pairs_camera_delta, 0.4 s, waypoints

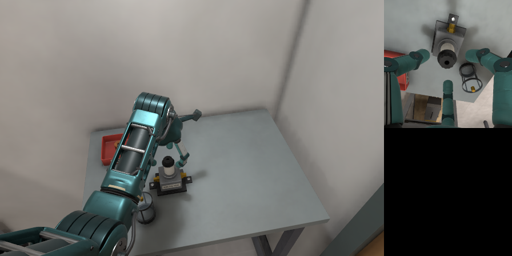R -69 79 742, 1 70 71, -9 71 -70, 63, tips 0 -41 152, 34 20 153, -35 20 153. Base. Camera 716, -1 -71 -71

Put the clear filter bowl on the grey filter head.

position x=-50 y=+36 z=-63 rotation rx=-0.3 ry=-10.8 rz=-10.5 grip=+12 thumb thumb_x=+0 thumb_y=-5 thumb_z=+0 index index_x=+5 index_y=+3 index_z=+0 middle middle_x=-4 middle_y=+3 middle_z=+0 | base forward=+1 left=+0 turn_left=+0.0
